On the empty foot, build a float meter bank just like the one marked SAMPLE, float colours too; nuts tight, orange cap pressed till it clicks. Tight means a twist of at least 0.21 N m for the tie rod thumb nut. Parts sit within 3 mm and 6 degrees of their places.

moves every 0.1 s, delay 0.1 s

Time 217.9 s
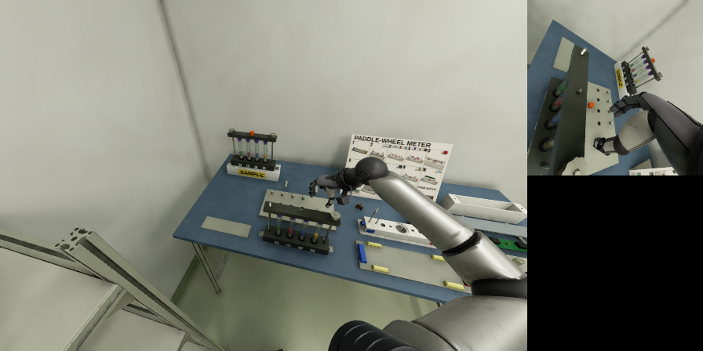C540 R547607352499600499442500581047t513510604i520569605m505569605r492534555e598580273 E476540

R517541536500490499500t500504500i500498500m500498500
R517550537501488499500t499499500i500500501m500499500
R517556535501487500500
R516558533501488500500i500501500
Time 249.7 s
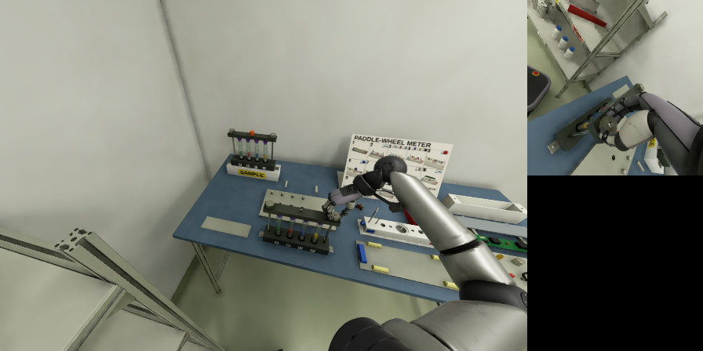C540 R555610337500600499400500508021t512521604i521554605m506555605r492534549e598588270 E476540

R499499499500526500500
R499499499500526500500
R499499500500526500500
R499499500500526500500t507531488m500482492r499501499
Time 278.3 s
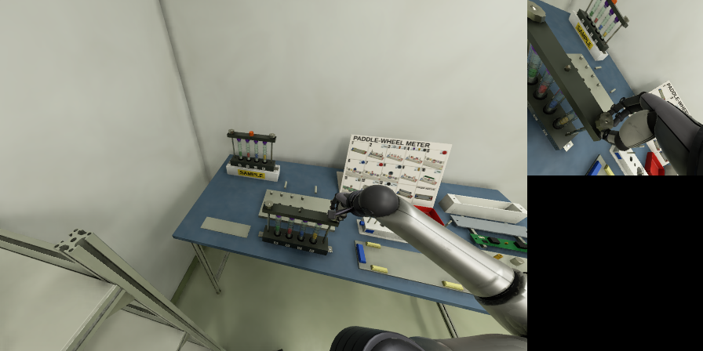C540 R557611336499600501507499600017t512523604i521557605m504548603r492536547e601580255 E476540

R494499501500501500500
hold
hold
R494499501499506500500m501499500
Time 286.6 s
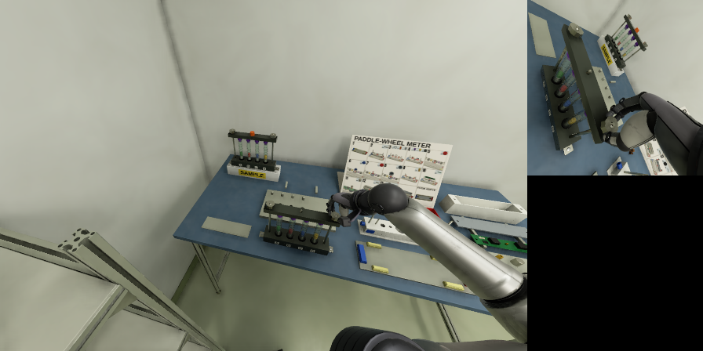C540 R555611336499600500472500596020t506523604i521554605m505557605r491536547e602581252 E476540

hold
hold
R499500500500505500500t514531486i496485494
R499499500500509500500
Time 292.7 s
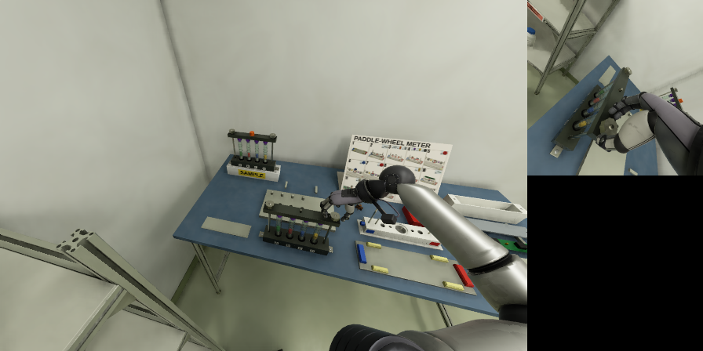C540 R555610337499600499408500538036t512514605i520563605m505564605r491533555e601581262 E476540

Rt500504500i500495500m500495500
Rt500504500i500495500m500495500
Rt500504500i500495500m500495500
Rt500505500i500495500m500499500
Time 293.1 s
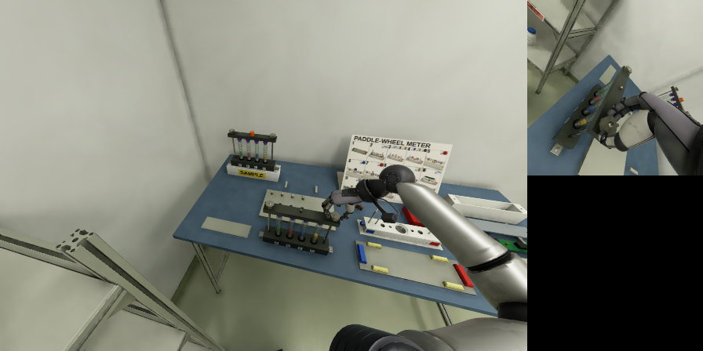C540 R555611337499600499408500539026t513519605i520557605m505558605r491533555e601581262 E476540

Rt500507499i500497499m500497499
Rt502519494i499492497m500491496r500501498
Rt503528489i498487495m500486494r500500497
Rt502522493i498489497m500489496
Rt501520493r500500498
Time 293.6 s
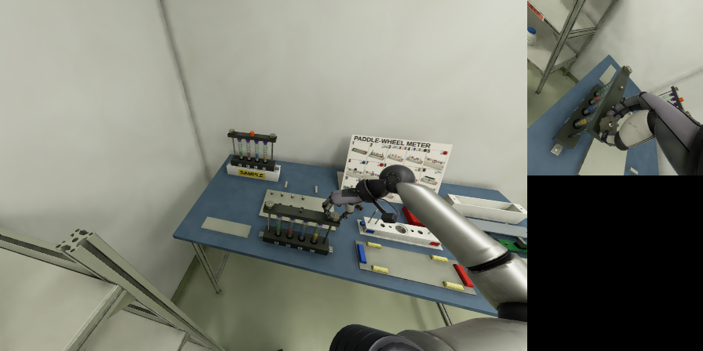C540 R555611337499600499408500539022t513521604i520555605m506557605r491534553e601581262 E476540

Rm499489496r500500498
Rr500500498
hold
Rr500500498
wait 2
Rr500501498
R499498500
hold
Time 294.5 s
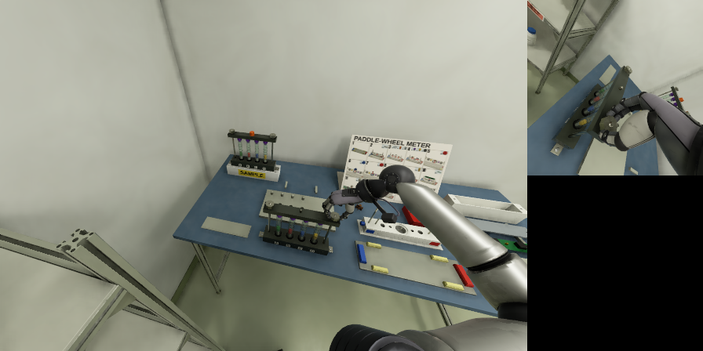C540 R555611337499600499408500539022t513521604i520555605m505557605r491535548e601581262 E476540

hold
R499498500500506500500r500501499
R499498500500512500500t502522492i499489496
R499498500500517500500
R499498500500518500500r500501500
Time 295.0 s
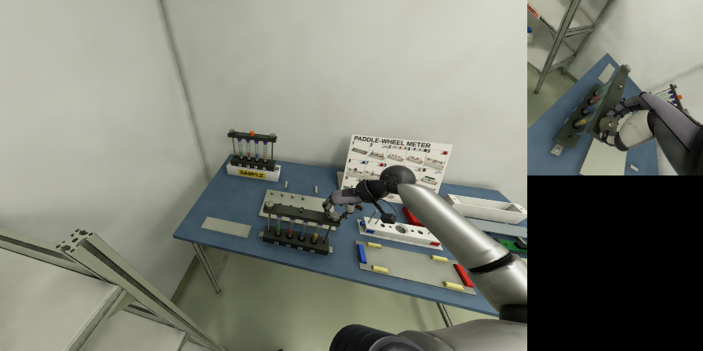C540 R556611337499600499411500546022t512521604i521555605m505557605r491536547e601581260 E476540

R499498500500518500500t503522492m500488495
R499498500500518500500t505525491i497488496m499487494
R499498500500518500500t507528489i497486495m499485493
R500498500500518500500t508529488
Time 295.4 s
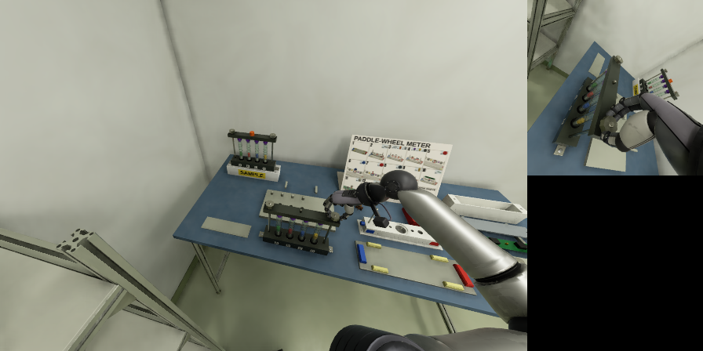C540 R556611337499600499422500563021t509522604i521554605m505557605r491536547e602581256 E476540

R500498501500519499500t509529488
R500498501501518499500t511529488
R500498501501515499500
R500498501500511500500
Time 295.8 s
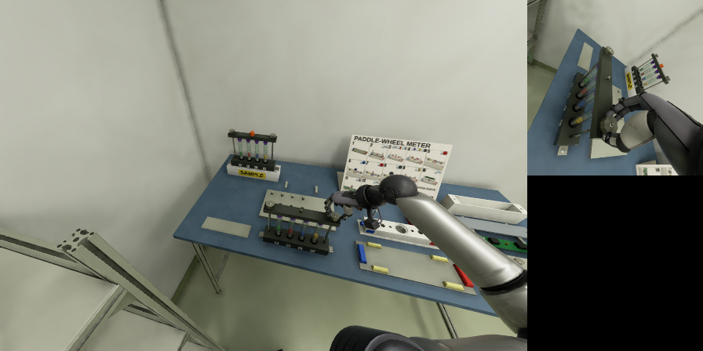C539 R556611336499600499436500577020t506522603i522553605m505557605r491536547e602581254 E476540

R499500500500498500500t514529488m499484493
hold
Rt516529488i496486495
hold
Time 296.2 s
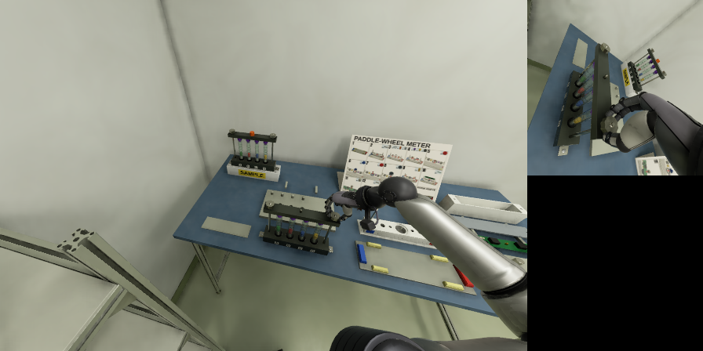C540 R555611336499600500436500577020t507522603i522553605m504557605r491536547e602581254 E476540

hold
R499499501500499500500t512526490i497488495m500486494
R499499501500498500500t506511497i499495498m500494498
R500499501500498500500t500499500i500501500m500501500
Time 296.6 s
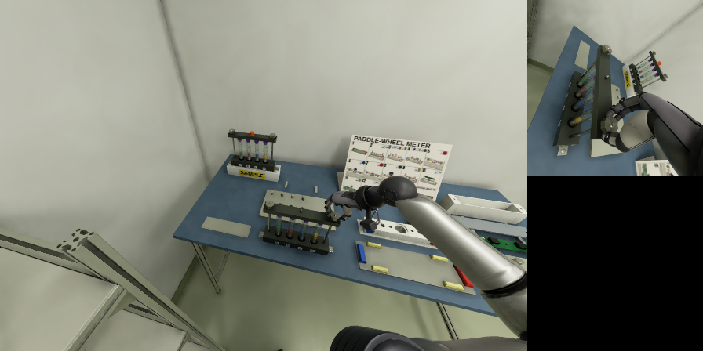C539 R555611336499600499435500576021t508522603i521554605m504557605r491536547e602581254 E476540

Rt500498500i500502500m500502500
Rt500498500i500503500m500503500
R499500500t500497500i500503500m500504500
Rt502490500i500511500m500510500r500499503
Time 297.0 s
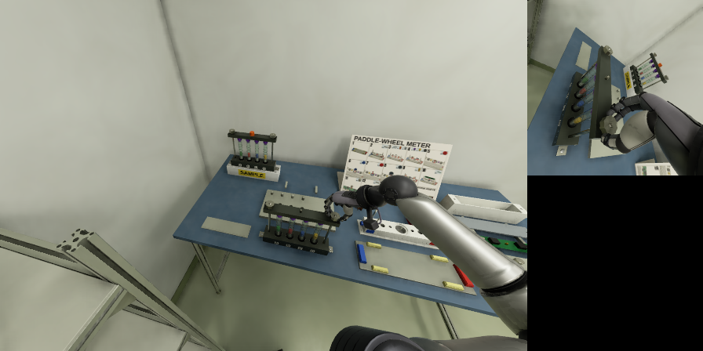C540 R556611337499600500434500575027t507519604i522557605m505560605r491536547e602581254 E476540

Rt504491500i499511500m500508500r500498505
Rt504494501r500498506
Rt503498501i499503500m501501500r500499505
hold
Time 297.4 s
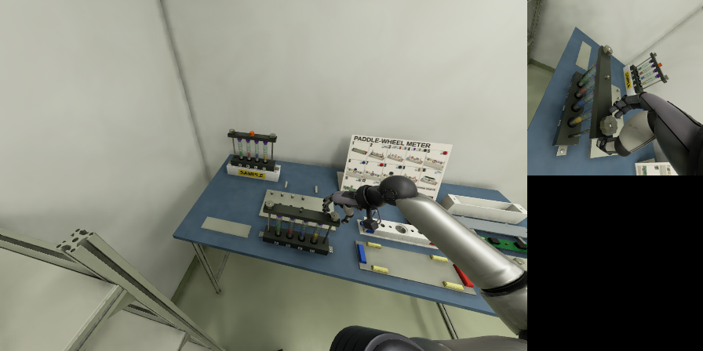C540 R555611337499600500434500575045t511510604i521568605m505568605r492534552e602581254 E476540

Rt501500500r500500502
Re499509501
Re498516502
Re496522505
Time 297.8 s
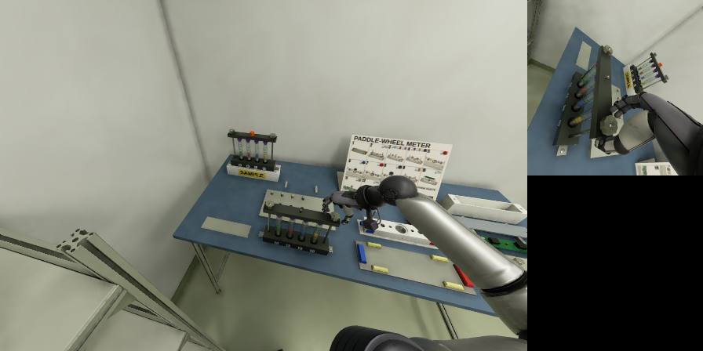C540 R555611336499600499434500575046t512510604i520569605m505568605r492534555e601583255 E476540

Re495524506
Re494525507
Re493525507
Re492526508
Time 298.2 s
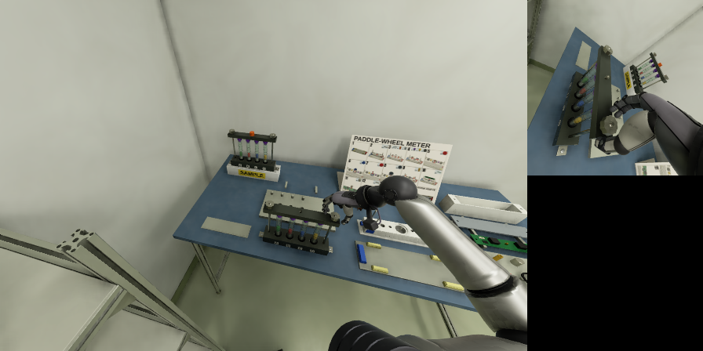C540 R555611337499600500434500575046t512510604i520569605m506568605r491534555e600592257 E476540

Re491526508
Re491524508
hold
hold
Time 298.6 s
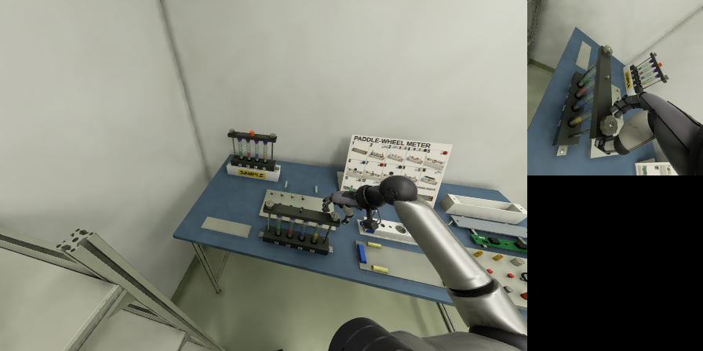C540 R556611337499600500434500575046t512510604i520569605m506568605r492534555e597598258 E476540

hold
hold
R499489500500502500500
R498479501500506500500
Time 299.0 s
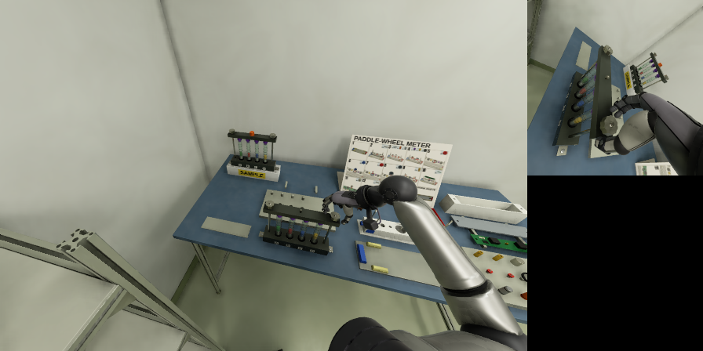C540 R555610336499600499434500575046t512510604i520569605m505568605r491534555e597599259 E476540

R495474505500512499500
R492475509500519499500t500504500i499496500m500496500
R488482514500523500500t501508499
R485487517500525500500t500503500
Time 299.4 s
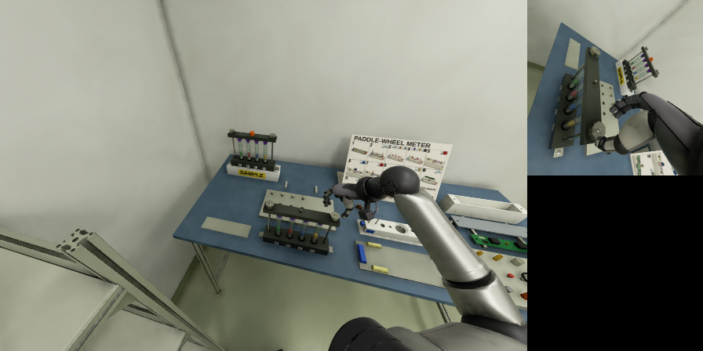C540 R554603338499600499446500584042t512512604i520567605m505566605r492534555e597596262 E476540

R484495520500525500500t501508499i500496500m500496499
R483500521500525500500t500499500i500499500m499500500
R483506521500525500500m500501500
R483509520501525500500t500496501
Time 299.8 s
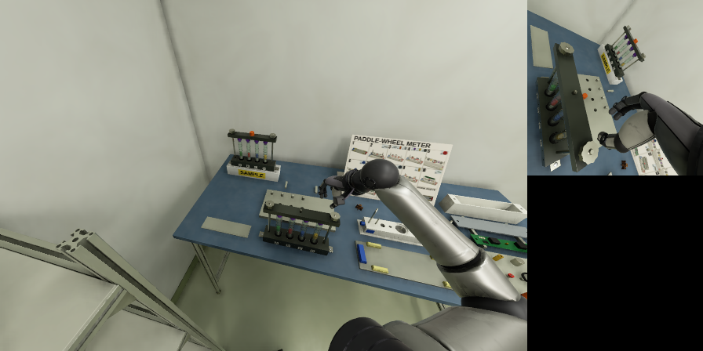C540 R549602345499600499476501597035t513516604i520564605m505564605r492534555e598587270 E476540

R484511519501525500500i500501500
R484513518501525500500
R485514518500525500500
R485515517500525500500
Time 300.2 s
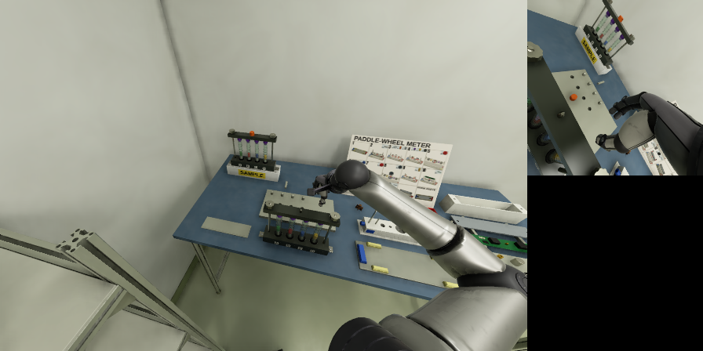C540 R544606352499600500504500600038t513514605i520564605m505565605r491534555e596579278 E476540

R486516517500525500500
R486516517501525500500
R487517516501525500500
R487517516501525500500
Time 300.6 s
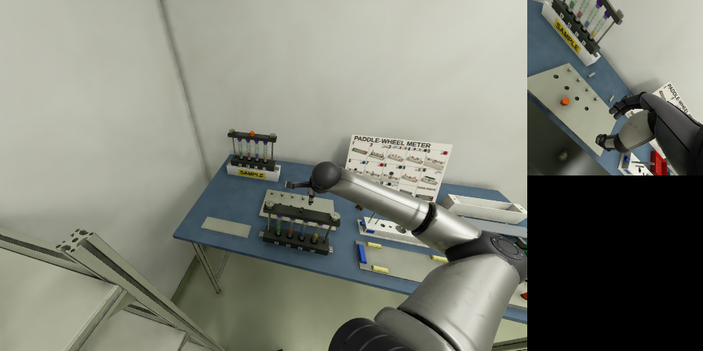C540 R539612357499600500533500595038t513514605i520565605m505565605r492534555e591570288 E476540

R487518515500525500500
R487518515500525500500
R487518515500525500500
R487519515501524499500
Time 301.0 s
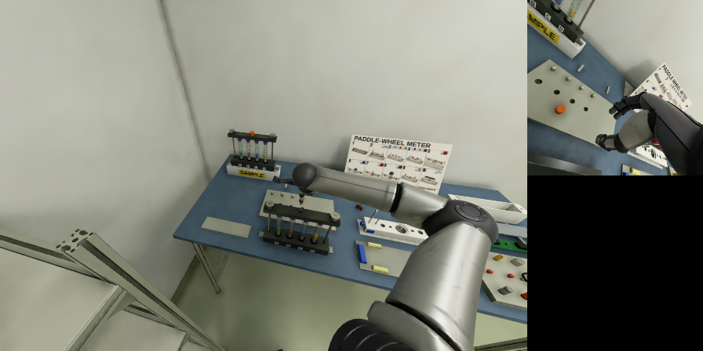C540 R535618362499600500558501581038t513514605i520565605m505565605r491534555e581562298 E476540

R488520514501524499500
R489520513500525499500
R490520512500525500500
R490521512500525500500
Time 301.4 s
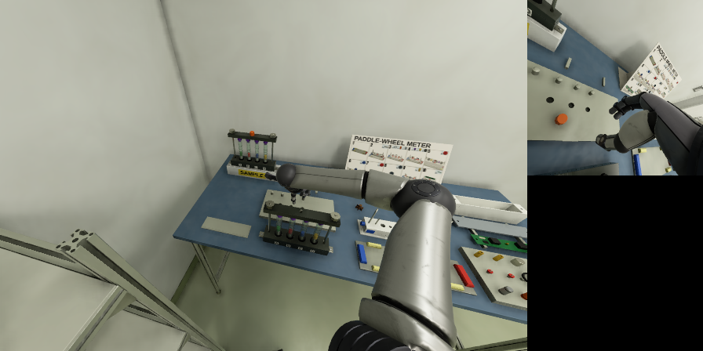C540 R532624367500600500577500564038t513514605i520565605m505565605r491534555e572560305 E476540

R490522511501525500500
R490522511501525500500
R491522510501525500500
R491523509500524500500
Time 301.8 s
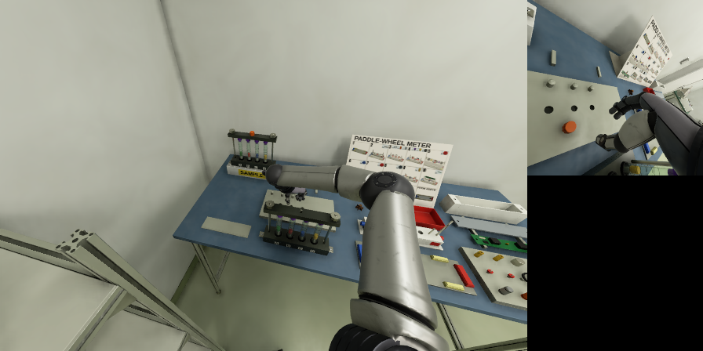C540 R528632371500600501593500536038t513514605i520565605m505565605r491534555e557562314 E476540

R492523508500524500500
R492523507500524500500
R493524507501525500500
R494524506501525500500
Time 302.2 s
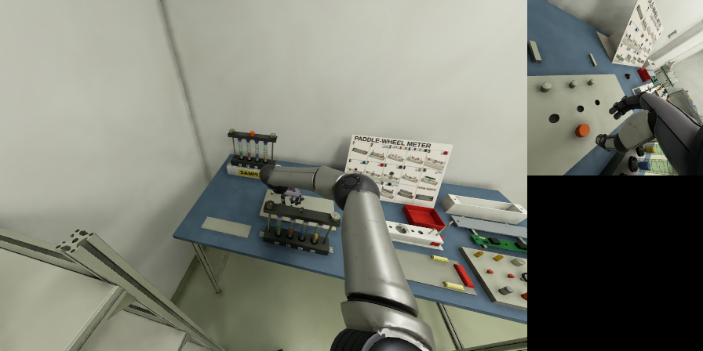C540 R526641374500600500600500508038t513514605i520565605m505565605r492534555e545568318 E476540

R495524505500522500500
R496522503500519500500
R498516500500512500500
R499508499
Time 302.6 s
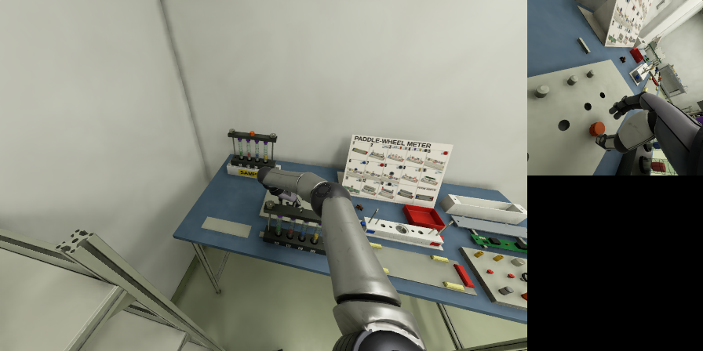C540 R525649376500600500599500485038t513514605i520565605m505565605r491534555e536576319 E476540

hold
hold
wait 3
R500498498
R501498498
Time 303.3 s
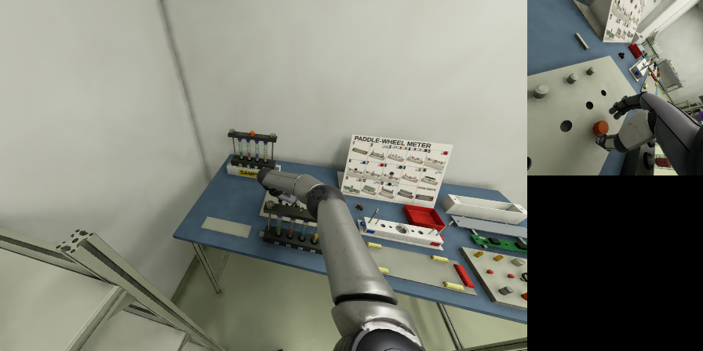C540 R524649376500600500599500484038t513514605i520565605m505565605r491534555e535576319 E476540

hold
hold
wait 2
R498504499
R497508498t500505500i500497501m500496501
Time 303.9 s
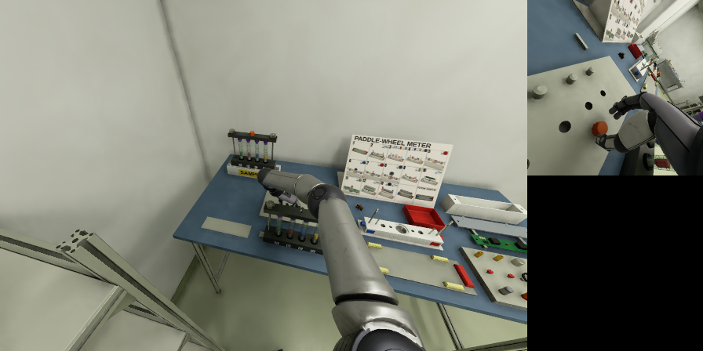C540 R525649376500600500599500484038t513514605i520565605m505565605r491534555e536576319 E476540

R496513498t500506500i500496501
R497512499t500506500i500495500m500495500
R498509499t500505500i500493500m500494500e497508499
R500504499501500500500t500505500i500493500m500494500e502507500
